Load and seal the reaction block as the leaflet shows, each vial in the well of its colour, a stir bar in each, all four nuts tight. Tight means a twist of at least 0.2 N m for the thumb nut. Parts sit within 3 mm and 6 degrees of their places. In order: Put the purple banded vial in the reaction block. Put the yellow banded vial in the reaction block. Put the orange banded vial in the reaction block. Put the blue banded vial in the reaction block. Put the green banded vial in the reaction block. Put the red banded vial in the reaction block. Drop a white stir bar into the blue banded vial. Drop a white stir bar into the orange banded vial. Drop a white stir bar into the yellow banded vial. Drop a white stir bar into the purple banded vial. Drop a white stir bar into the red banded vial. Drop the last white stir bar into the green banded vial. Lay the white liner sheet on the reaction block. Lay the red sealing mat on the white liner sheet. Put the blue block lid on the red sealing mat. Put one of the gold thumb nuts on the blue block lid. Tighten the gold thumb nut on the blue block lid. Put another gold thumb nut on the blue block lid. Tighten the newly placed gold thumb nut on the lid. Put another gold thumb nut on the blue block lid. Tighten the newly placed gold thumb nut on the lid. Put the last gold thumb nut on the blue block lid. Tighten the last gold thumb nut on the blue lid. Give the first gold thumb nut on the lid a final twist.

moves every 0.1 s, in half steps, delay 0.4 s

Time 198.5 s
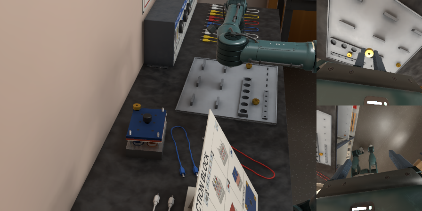C532 R695643661501600500594500535110e761622660 L565690633500600500501500600024e554642558

L424486387498456500500
L426490387500454500500
L427494385500454500500
L429498385498452500500
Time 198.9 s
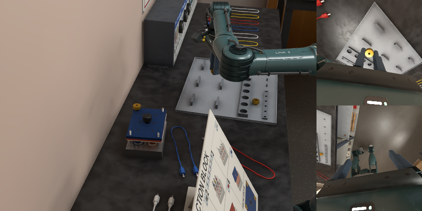C532 R695643661501600500594500535110e761622660 L548686609501600501471500596024e555641534

L429500385498452502500e532502441
L431504385498450502500e530504447
L433510383500448500500e528506455
L436514386500450500500
